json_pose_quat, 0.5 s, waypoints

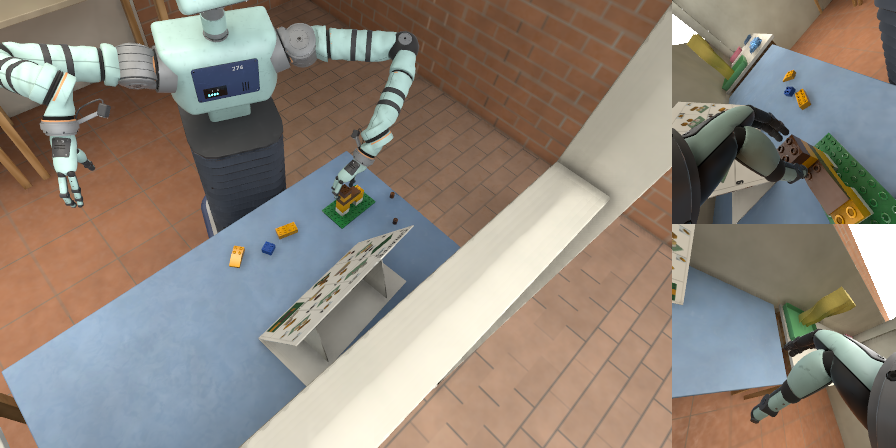R 449 -379 405, 0 0 -100, 94 -34 0, 81, tips 13 -10 103, 18 89 104, 3 89 105. L 441 249 122, 0 -2 -100, -39 92 -2, 48, tips 12 -9 105, 18 -69 105, 3 -70 106. Camera 1169 -124 1156, -50 24 -83, 36 93 6
{"right": {"position": [0.449, -0.379, 0.405], "rotation": [0.001, -0.820, -0.573, -0.001], "gripper": 0.081, "thumb": [0.013, -0.010, 0.103], "index": [0.018, 0.089, 0.104], "middle": [0.003, 0.089, 0.105]}, "left": {"position": [0.441, 0.249, 0.122], "rotation": [0.001, 0.197, -0.980, 0.009], "gripper": 0.048, "thumb": [0.012, -0.009, 0.105], "index": [0.018, -0.069, 0.105], "middle": [0.003, -0.070, 0.106]}}

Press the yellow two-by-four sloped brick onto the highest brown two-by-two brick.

{"right": {"position": [0.449, -0.380, 0.404], "rotation": [-0.002, -0.817, -0.577, 0.000]}, "left": {"position": [0.441, 0.248, 0.137], "gripper": 0.049, "thumb": [0.013, -0.008, 0.105]}}
